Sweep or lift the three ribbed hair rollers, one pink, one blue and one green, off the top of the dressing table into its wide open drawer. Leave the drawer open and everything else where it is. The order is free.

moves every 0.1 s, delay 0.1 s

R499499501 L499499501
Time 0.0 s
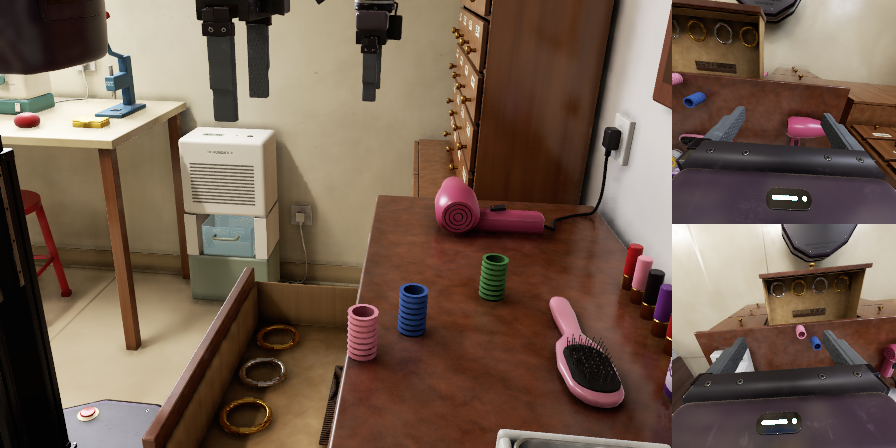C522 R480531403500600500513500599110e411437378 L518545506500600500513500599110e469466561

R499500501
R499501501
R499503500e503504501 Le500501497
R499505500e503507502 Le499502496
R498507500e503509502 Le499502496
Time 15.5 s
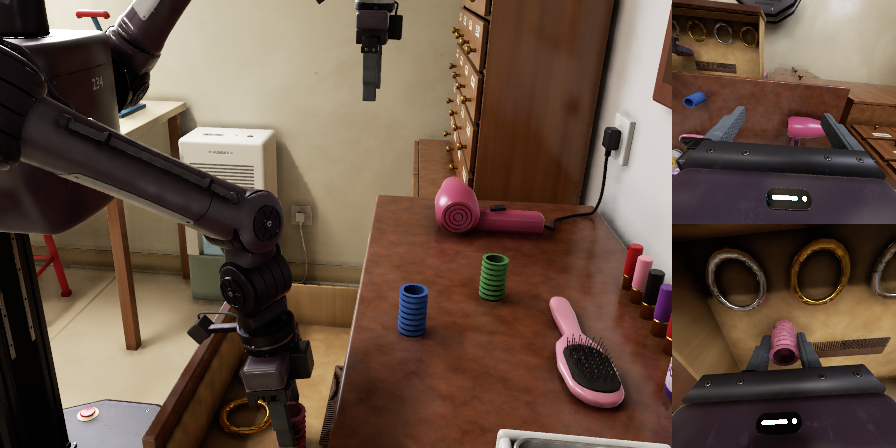C522 R489636409517598498513500599037e430523372 L518545506500600500513500599110e446485534

hold
hold
hold
hold
hold
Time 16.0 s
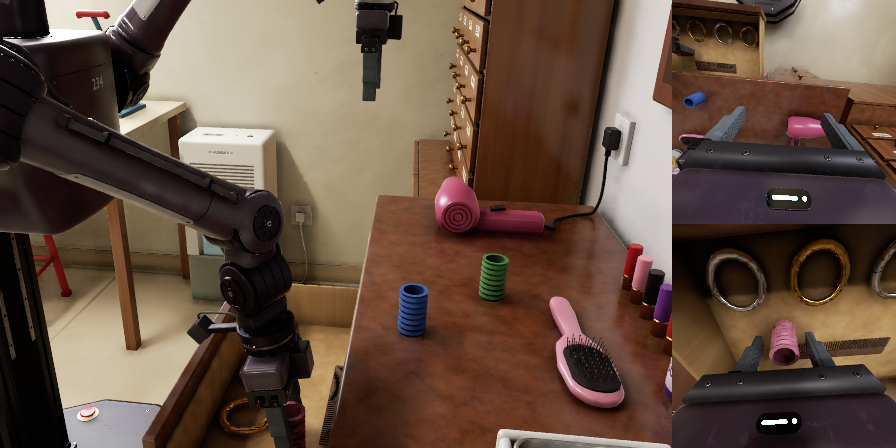C522 R489636409517599498513500599067e430523372 L518545506500600500513500599110e446485534

hold
hold
R500494500
R499489500
R499486500
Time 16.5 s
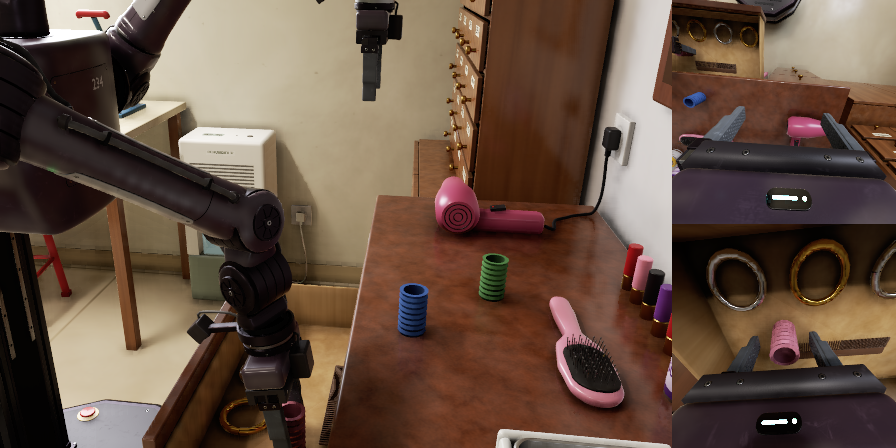C522 R489635408517599498513500599071e430523372 L518545506500600500513500599110e446485534

R499485500
R499483500
R499481501
R499480501
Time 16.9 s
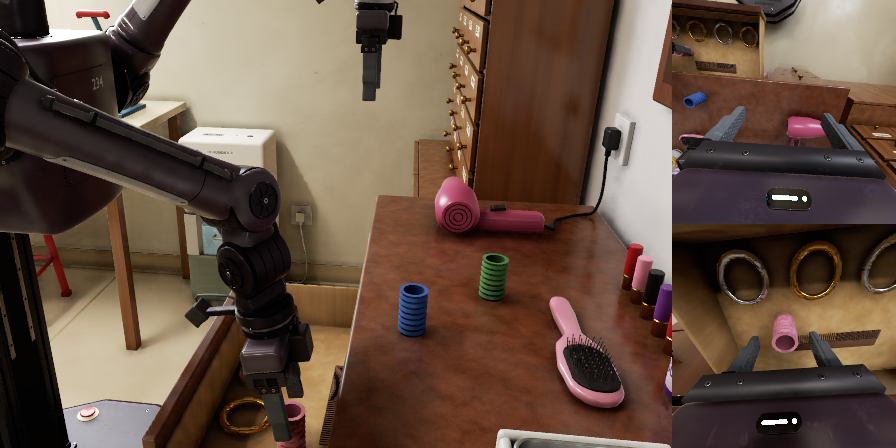C522 R489628408517598498513500599071e427520371 L518545506500600500513500599110e446485534

R500479501
R500477502500498498500
R499476502501494497500
R499475502501491496500
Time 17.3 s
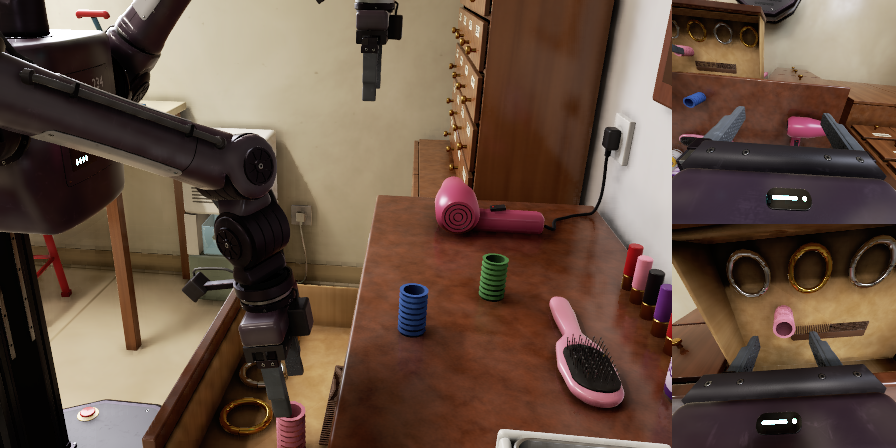C522 R489619409519598498511500599071e423516370 L518545506500600500513500599110e446485534

R500474502501489495500
R501473503501488495500
R503472504500488495500
R508473506500488495500
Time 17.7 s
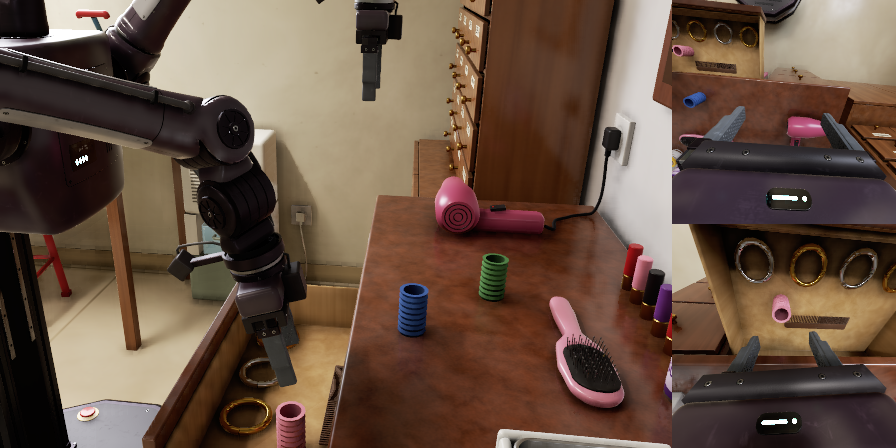C522 R489608409525597504495498600071e415513367 L518545506500600500513500599110e446485534

R513476508501488495500
R518482511501488495500
R522487513501487494500
R524492514501487494500
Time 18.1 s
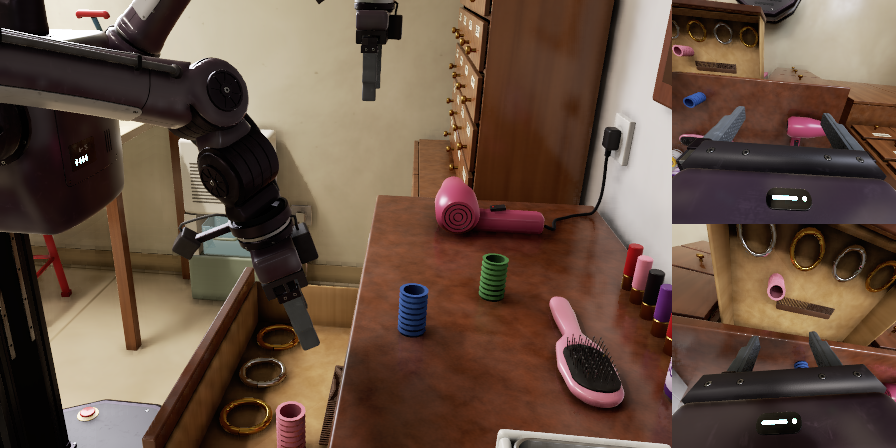C522 R495598412532594510476498597071e413511367 L518545506500600500513500599110e446485534

R524494514501488495500
R524494513501488495500e514503506
R523494513501489494500
R522494513501492496500
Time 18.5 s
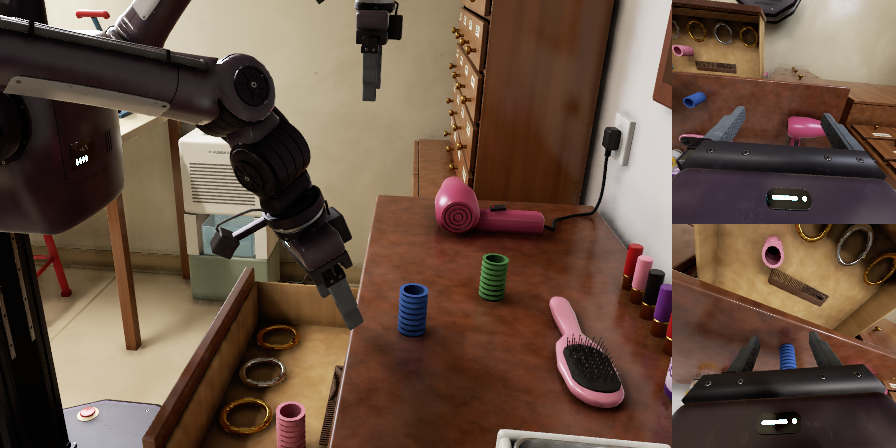C522 R506595418536591518458499591071e418511370 L518545506500600500513500599110e446485534

R521494513501496498500
R521497513
R520499512
R518502511
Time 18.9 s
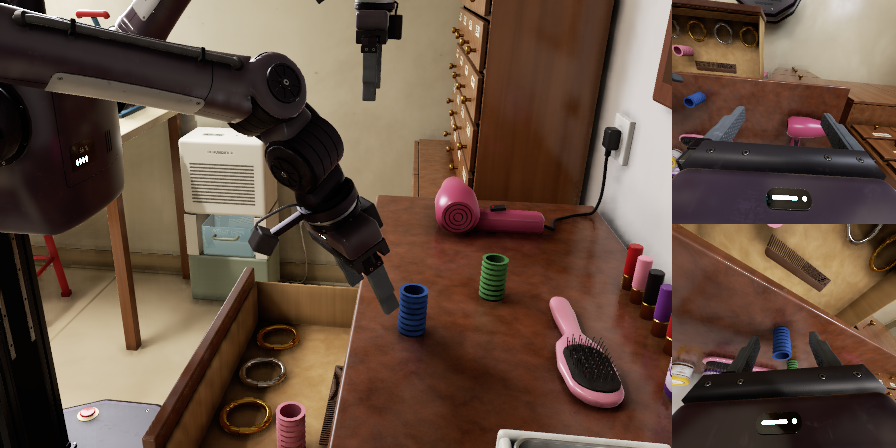C522 R516593423538590522451499587071e425510375 L518545506500600500513500599110e446485534

R516504510
R513508508
R512510507
R510510506
